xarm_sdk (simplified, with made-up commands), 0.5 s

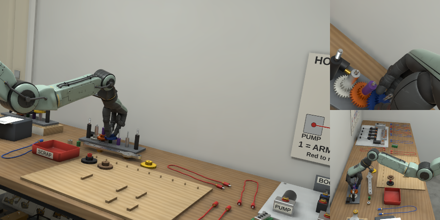R 839 -86 59, 0 1 -100, 99 12 0, 16, tips 19 37 149, 31 70 150, 8 73 150, -13 51 67. Base. Camera -389 -1023 439, 86 48 -17, 50 -86 12
arm.set_servo_cartesian([839.4, -86.2, 59.2, 179.8, -0.3, 96.7])
arm.set_gripper_position(115)
arm.move_thumb(18.7, 37.0, 148.8)
arm.move_index(30.8, 70.0, 149.7)
arm.move_middle(8.0, 73.2, 150.0)
arm.move_ring(-13.5, 51.4, 67.3)
base.move(0.0, 0.0, 0.0)

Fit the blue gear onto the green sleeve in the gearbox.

arm.set_gripper_position(224)
arm.move_thumb(19.7, 29.4, 148.6)
arm.move_index(30.9, 81.2, 149.6)
arm.move_middle(8.0, 82.4, 150.0)
arm.move_ring(-13.5, 49.4, 71.2)
